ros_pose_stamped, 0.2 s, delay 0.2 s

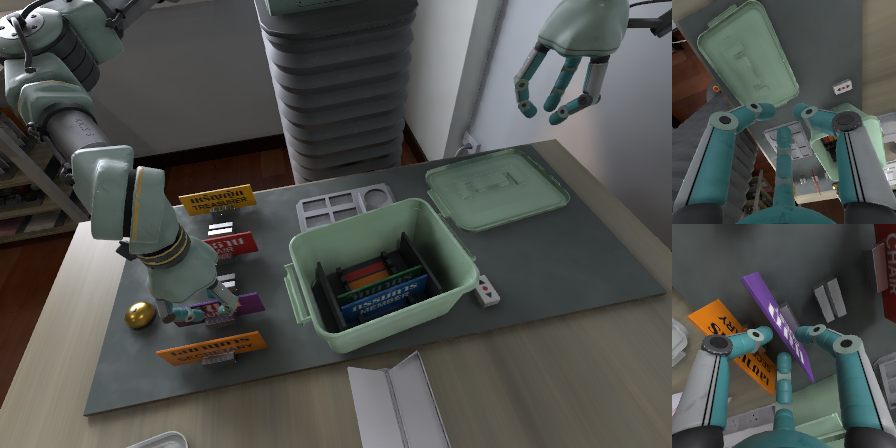R 570 -342 77, 0 0 -100, -45 89 0, 29, tips 0 -23 147, 19 11 146, -19 11 146. L 495 221 261, 0 0 -100, 99 12 0, 23, tips 0 20 146, 17 -10 146, -17 -10 146. Base. Camera 863 -173 554, -64 10 -76, 24 97 -7
right_pose: {position: {x: 0.5696, y: -0.3420, z: 0.0766}, orientation: {x: -0.232, y: 0.973, z: 0.001, w: 0.001}}
right_gripper: {position: 0.0292}
right_thumb: {thumb_x: 0.0000, thumb_y: -0.0228, thumb_z: 0.1465}
right_index: {index_x: 0.0194, index_y: 0.0114, index_z: 0.1461}
right_middle: {middle_x: -0.0194, middle_y: 0.0113, middle_z: 0.1462}
left_pose: {position: {x: 0.4950, y: 0.2213, z: 0.2609}, orientation: {x: 0.664, y: 0.747, z: 0.001, w: 0.001}}
left_gripper: {position: 0.0235}
left_thumb: {thumb_x: 0.0000, thumb_y: 0.0196, thumb_z: 0.1464}
left_index: {index_x: 0.0173, index_y: -0.0095, index_z: 0.1463}
left_middle: {middle_x: -0.0172, middle_y: -0.0098, middle_z: 0.1464}
base: {forward: 0.0000, left: 0.0000, turn_left: 0.000}

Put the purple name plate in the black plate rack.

right_pose: {position: {x: 0.5696, y: -0.3422, z: 0.0767}, orientation: {x: -0.232, y: 0.973, z: 0.001, w: 0.001}}
right_gripper: {position: 0.0170}
right_thumb: {thumb_x: 0.0000, thumb_y: -0.0145, thumb_z: 0.1469}
right_index: {index_x: 0.0132, index_y: 0.0072, index_z: 0.1466}
right_middle: {middle_x: -0.0132, middle_y: 0.0074, middle_z: 0.1466}
left_pose: {position: {x: 0.4949, y: 0.2213, z: 0.2609}, orientation: {x: 0.664, y: 0.747, z: 0.001, w: 0.001}}
left_thumb: {thumb_x: 0.0000, thumb_y: 0.0195, thumb_z: 0.1456}
left_index: {index_x: 0.0172, index_y: -0.0096, index_z: 0.1463}
left_middle: {middle_x: -0.0172, middle_y: -0.0100, middle_z: 0.1464}
base: {forward: -0.0001, left: 0.0000, turn_left: 0.000}
